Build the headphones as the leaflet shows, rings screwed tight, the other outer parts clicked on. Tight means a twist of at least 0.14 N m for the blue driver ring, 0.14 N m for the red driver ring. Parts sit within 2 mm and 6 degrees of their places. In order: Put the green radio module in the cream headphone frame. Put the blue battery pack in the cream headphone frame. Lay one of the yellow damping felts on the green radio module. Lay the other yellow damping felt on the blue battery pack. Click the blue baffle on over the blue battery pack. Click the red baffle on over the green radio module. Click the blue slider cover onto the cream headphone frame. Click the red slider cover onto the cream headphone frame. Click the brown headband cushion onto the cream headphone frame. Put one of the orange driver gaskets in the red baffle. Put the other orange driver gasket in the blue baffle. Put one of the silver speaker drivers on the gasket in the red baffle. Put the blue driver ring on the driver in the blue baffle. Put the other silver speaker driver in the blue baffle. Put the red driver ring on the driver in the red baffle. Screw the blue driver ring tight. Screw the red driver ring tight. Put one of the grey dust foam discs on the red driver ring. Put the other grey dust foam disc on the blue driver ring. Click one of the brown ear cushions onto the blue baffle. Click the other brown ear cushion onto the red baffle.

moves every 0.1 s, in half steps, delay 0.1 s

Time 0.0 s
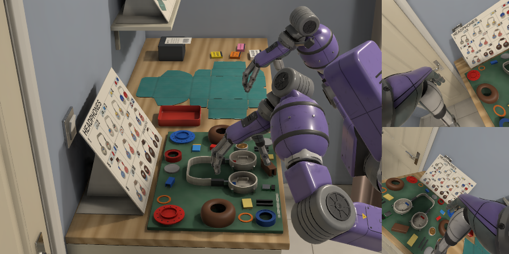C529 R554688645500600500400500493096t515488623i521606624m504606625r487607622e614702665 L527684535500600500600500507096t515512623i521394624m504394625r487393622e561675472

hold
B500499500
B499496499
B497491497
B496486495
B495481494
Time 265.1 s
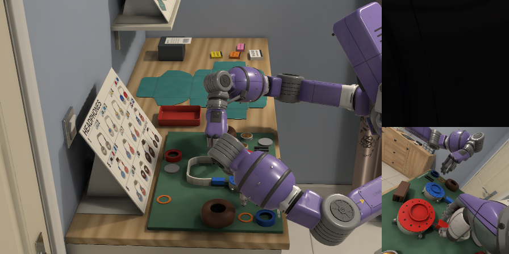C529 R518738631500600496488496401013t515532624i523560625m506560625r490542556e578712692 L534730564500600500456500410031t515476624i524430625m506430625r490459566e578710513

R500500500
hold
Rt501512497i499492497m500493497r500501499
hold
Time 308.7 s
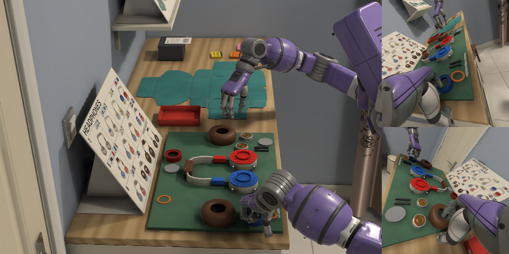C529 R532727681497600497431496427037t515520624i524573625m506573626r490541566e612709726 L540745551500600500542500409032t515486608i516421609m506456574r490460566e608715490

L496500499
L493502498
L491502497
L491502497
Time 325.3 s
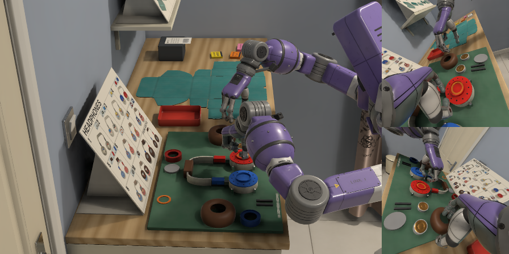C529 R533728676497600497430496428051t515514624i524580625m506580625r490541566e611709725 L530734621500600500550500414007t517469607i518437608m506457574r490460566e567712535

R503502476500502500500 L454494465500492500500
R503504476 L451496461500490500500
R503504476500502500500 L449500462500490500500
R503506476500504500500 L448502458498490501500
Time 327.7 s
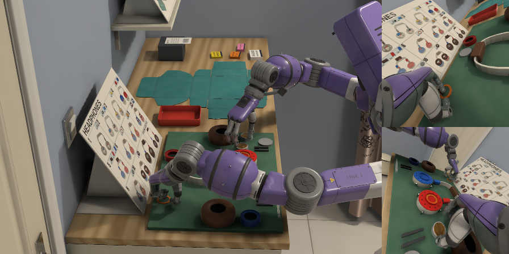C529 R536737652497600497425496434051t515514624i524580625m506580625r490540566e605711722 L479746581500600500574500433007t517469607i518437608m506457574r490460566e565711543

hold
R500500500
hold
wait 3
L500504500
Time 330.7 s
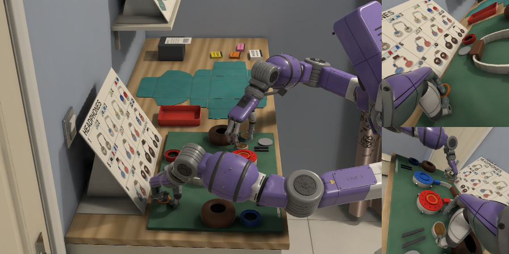C529 R536737652497600497425495434051t515514624i524580625m506580625r490541566e605711722 L480748582500600500574500433000t517464607i518441608m506457574r490460566e565713542

Lt500498500i500505500
Lt500497500
Li500505500
L499504498499500498500t500496500
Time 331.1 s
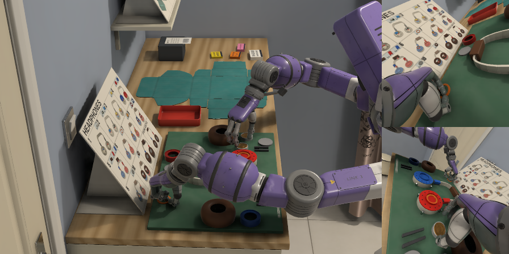C529 R536737652497600497425495434051t515514624i524580625m506580625r490541566e605711722 L479748582499600500574501433000t517462607i519445608m507457574r490460566e565713542

Lt500499500i500501500
L501504497t500498498i500502498m500500499r500500499
L500500500500500500500t501497497i501504497m500500497r500500497
L500496500
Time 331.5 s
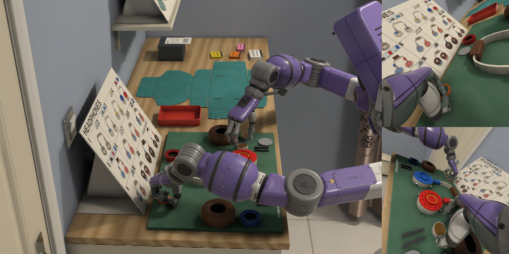C529 R536737652497600497425495434051t515514624i524580625m506580625r490541566e605711722 L480748582500600500574500433000t517461607i519446608m507457574r490460566e565712543

L500490500t501496498m500500497r500500497
L500486500m500500497r500500497
L500486500i500503499m500500497
Lm500500497r500500497
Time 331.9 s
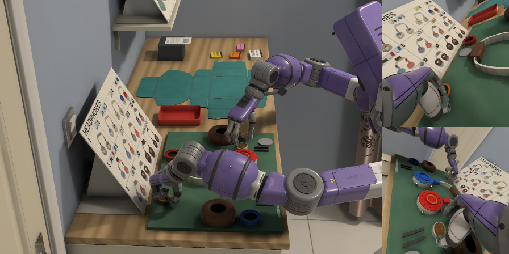C529 R536737652497600497425495434051t515514624i524580625m506580625r490540566e605711722 L480746582500600500574500433000t518462607i519447607m507457570r490460562e565712543

hold
Lm500500497r500499498
hold
hold
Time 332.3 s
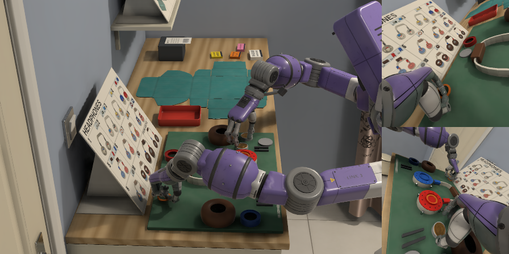C529 R536737652497600497425495434051t515514624i524580625m506580625r490541566e605711722 L480745582500600500574500433000t518462607i519446608m507457566r490459559e565711543

L503492501m500499498r500499499
R500502500 L504484501
L507478502
R500504500 L512478504
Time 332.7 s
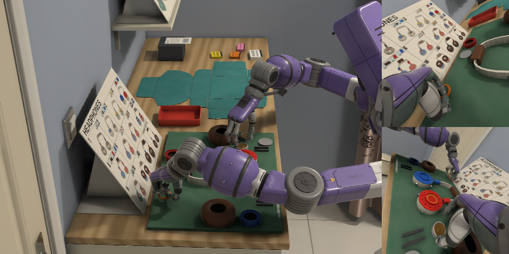C529 R536737652497600497425495434051t515514624i524580625m506580625r490541566e605711722 L480743582500600500574500433000t518462607i519446608m507456564r490458558e565710542

L520478508
L527480510499502498500
R500502500 L534482512
R500504500 L536484513499502498500
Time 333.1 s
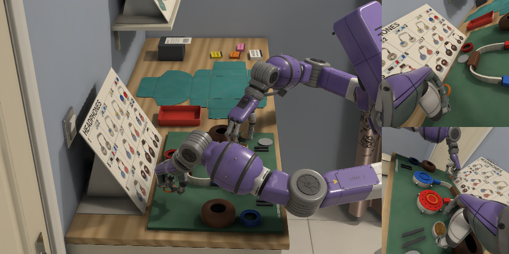C529 R536737652497600497425495434051t515514624i524580625m506580625r490541566e605712722 L485738584500600500574500433000t518462607i519446608m507456564r490458558e566710539

R500504500 L539488515499502498500
R501504502 L540488514499502498500
R501504502 L545490514499502498500
R500504500 L549492513499504498500
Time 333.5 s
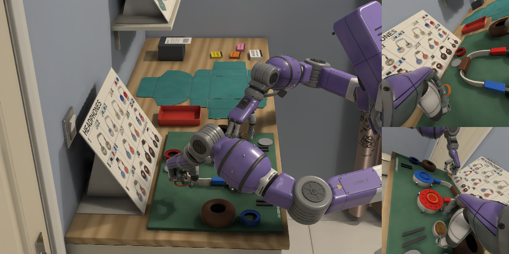C529 R536738653497600497425495434051t515514624i524580625m506580625r490541566e605712722 L493736586501600499573499432000t518461607i519446608m507456564r490458558e568711533

R500504500 L549496513499504498500e512500473
R500506500 L549498513499504496500
R500506500 L551498513499504496500
R500506500 L553500514499504496500
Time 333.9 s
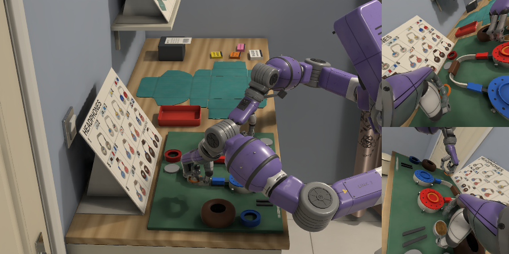C529 R536739652497600497425495434051t515514624i524580625m506580625r490541566e605712722 L503735589502600498571497430000t518461607i519446608m507456564r490458558e570712527

R500504500 L551498514499504498500
R500504500 L550498511497504499500
R500506500 L550498511497504499500
L550498511499504496500
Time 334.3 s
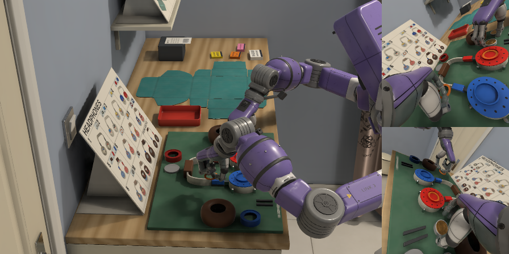C529 R536740652497600497425495434051t515514624i524580625m506580625r490541566e605712722 L514734592502600497569496428000t518461607i519446608m507456564r490458558e573713523

R501504502 L549500513
R501504502 L549502513499502498500
R500504500 L544504513499502498500e508498485
L542504511499502498500
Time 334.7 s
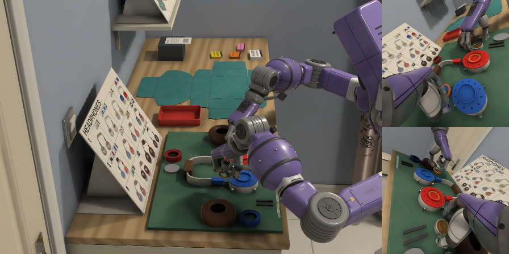C529 R536741653497600497425495434051t515514624i524580625m506580625r490541566e606713722 L524735594504600496568495427000t518461607i519446608m507456564r490458558e574714520

R500502500 L537504511
R500502500 L535504509t500496498i501504498
L530508509
R500502500 L525506506
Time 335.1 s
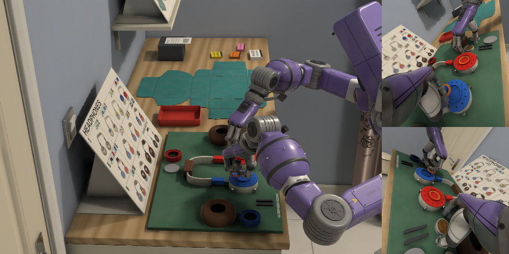C529 R536742653497600497425495434051t515514624i524580625m506580625r490541566e606714722 L532736596504600496568494426000t518461607i519446608m507456564r490458558e576714518

R500502500 L521508506
R498504501 L515510506
L508508504
hold
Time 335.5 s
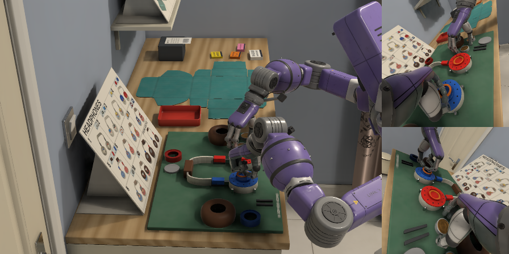C529 R536742653497600497425495434051t515514624i524580625m506580625r490541566e606714722 L536737597504600496567494426000t517461607i519447608m507456564r490458558e576715517

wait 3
L500500500502500499500
L501500497503500497500
L501500497505500496500
L499500498505500496500
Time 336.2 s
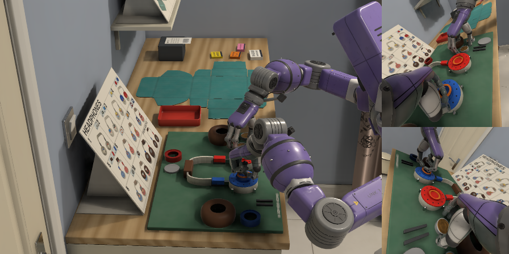C529 R536742653497600497425495434051t515514624i524580625m506580625r490541566e606714722 L536737597506600497567494426000t517461607i519447608m507456564r490458558e577715516

L497500499505500496500
L497502499
L499502498502500499500
hold
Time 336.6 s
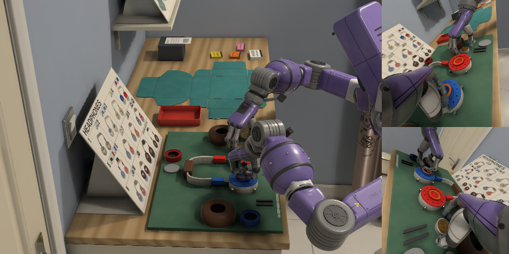C529 R536742653497600497425495434051t515514624i524580625m506580625r490541566e606714722 L536738597508600500567495426000t517461607i519447608m507456564r490458558e577716516

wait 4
L497500499
hold
L500502500
L500504500
